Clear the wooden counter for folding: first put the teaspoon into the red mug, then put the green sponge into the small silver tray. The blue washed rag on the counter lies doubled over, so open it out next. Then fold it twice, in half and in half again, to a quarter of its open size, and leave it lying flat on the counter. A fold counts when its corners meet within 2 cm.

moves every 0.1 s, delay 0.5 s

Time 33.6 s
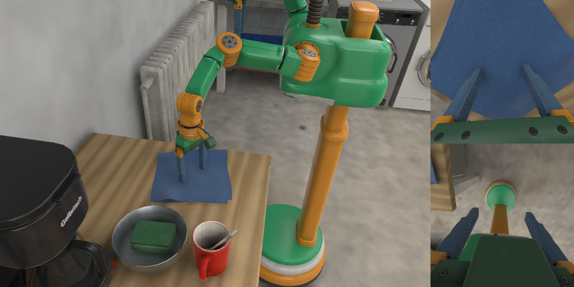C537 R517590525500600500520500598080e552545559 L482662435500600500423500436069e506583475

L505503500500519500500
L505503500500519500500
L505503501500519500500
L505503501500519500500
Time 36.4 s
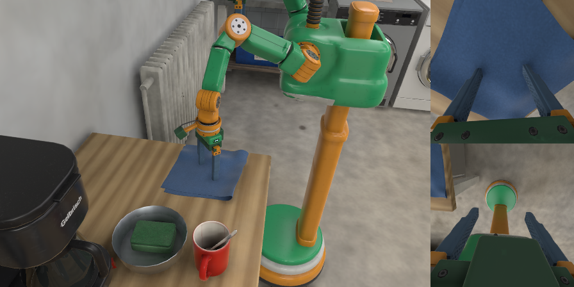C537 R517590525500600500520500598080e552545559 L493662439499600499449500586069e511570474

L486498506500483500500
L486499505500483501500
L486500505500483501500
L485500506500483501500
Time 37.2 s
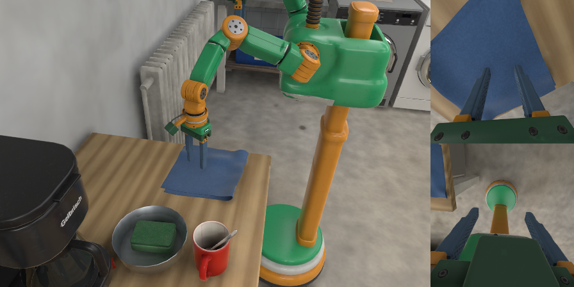C537 R517590525500600500520500598080e552545559 L482657442500600499419501558040e509574479

L487505505500485501500
L488511504500487501500
L493513503500492501500
L499512501
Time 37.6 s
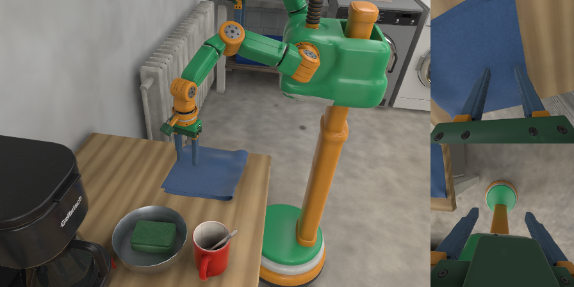C537 R517590525499600500520500598080e552545559 L476657444500600499408500538040e508578480

L501507501
L502503500500500500500
L501503500
hold
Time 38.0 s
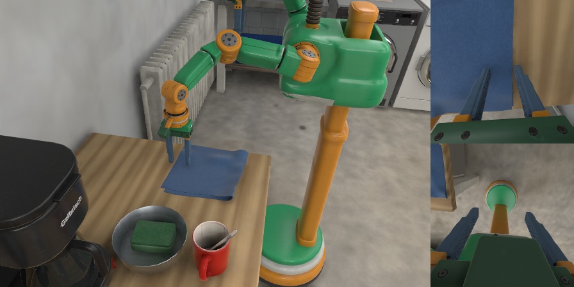C537 R516590525500600500520500598080e552545559 L471662446500600499402500520040e507583478

hold
L501502500499500497500
L501501500499500492500
L501500500498500490500
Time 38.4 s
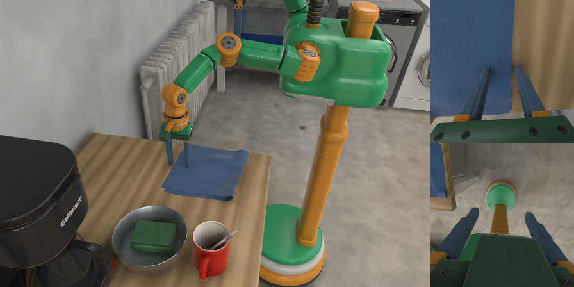C537 R517590525499600500520500598080e552545559 L471662446500600500402501520040e506584478

L503499500498500491500
L508500498499500495500
L515501497
L519498497
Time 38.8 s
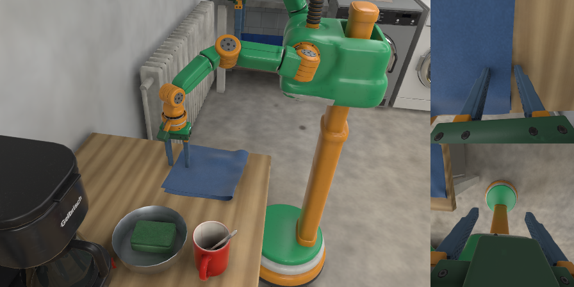C537 R517590525500600500520500598080e552545559 L471662446509600498402509520040e506587476

L520494497
L513494499
hold
hold
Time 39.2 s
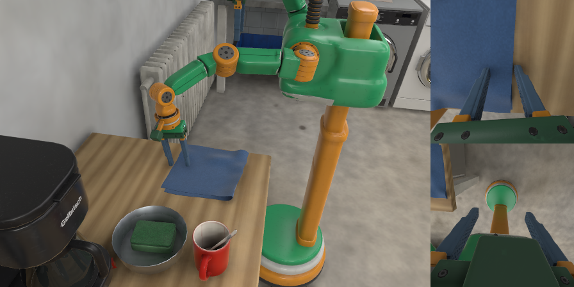C537 R516590525500600500520500598080e552545559 L473662446514599497403514519041e506588475

L501500501
hold
L502499500500500500460
L500500501
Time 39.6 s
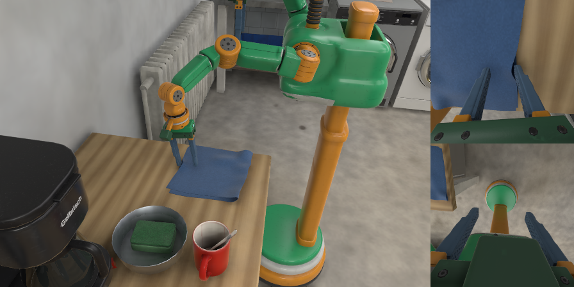C537 R517590524500600500520500598080e552545559 L478660444515599497403515519040e506585478

L498501502
L497502502
L496503501
hold
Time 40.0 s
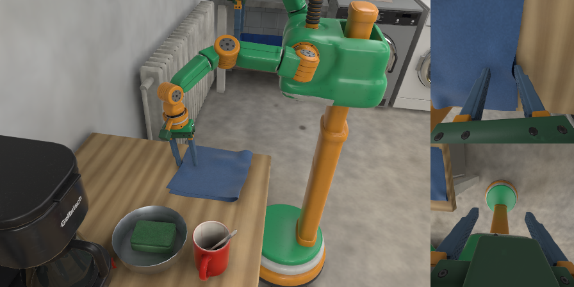C537 R517590525500600500520500598080e552545559 L478660444515599497403515519025e506585478

L499503501500500500500
hold
hold
L495498502502500508500
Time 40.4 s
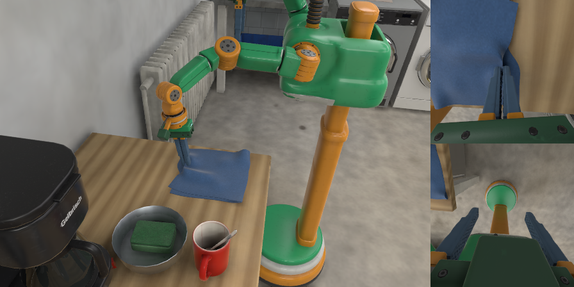C537 R517590525499600500520500598080e552545559 L476660445515599497403516519002e506587476

L490493503504500516500
L490489503504500519500
L492486503503500518500
L492486503503500517500e508476500
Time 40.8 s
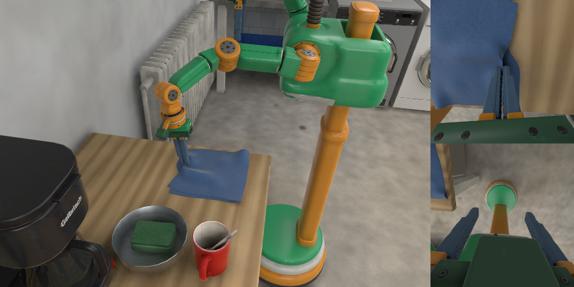C537 R517590525499600500520500598080e552545559 L476660445514599496403515519002e506587476

L492487503503500516500
L495492502502500510500
hold
hold
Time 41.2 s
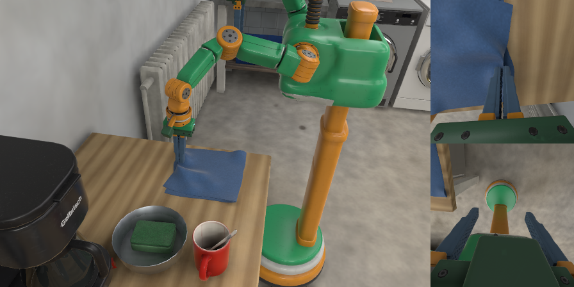C537 R517590525500600500520500598080e552545559 L470655446487599502403487520002e508577480

hold
hold
L503477500
L505455498499500498500
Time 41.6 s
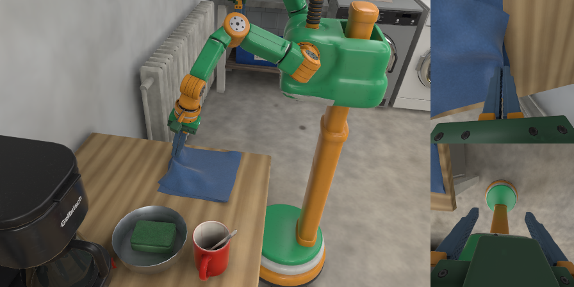C537 R517590525500600500520500598080e552545559 L468653446475597505405474519002e511571479

L509448497499500497500
L513450496500500496500
L524457495500500496500
L536463493499500496500
